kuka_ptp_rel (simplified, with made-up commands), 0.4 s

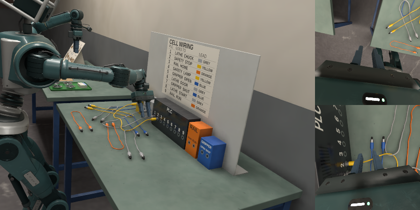R joints 87 20 -97 72 -111 103 135, 556 -194 86, 5 -48 -87, -99 -10 0, 28. L joints 151 76 -120 115 115 -110 40, 328 360 314, 0 0 -100, 0 -100 0, 28. Torso joints 408. Base. Camera -97 -1420 572, 48 83 -29, 88 -47 11

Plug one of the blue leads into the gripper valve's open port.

R: PTP_REL {A1 -2.18, A2 -3.19, A3 0.99, A4 -7.32, A5 2.18, A6 3.81, A7 9.86}
